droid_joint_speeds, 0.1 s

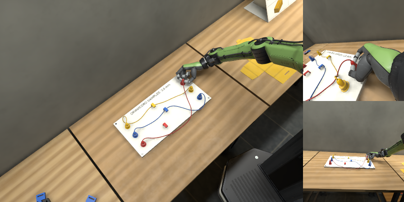R joints -20 50 34 46 121, 291 -615 29, 69 46 -56, 56 -83 1, 2, tips 20 35 106, 20 59 107, 7 45 63, -10 43 56. Torso joints 795. Base. Camera 684 17 1104, -16 -48 -86, -91 41 -6

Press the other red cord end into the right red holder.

[-0.06, 0.01, 0.12, -0.21, -0.01, 1.00, 0.000, 0.000, 0.000, 0.000, -0.011, -0.010, 0.000, 0.000, 0.000, 0.000, 0.000, 0.000, 0.050, 0.000, 0.000, 0.00]
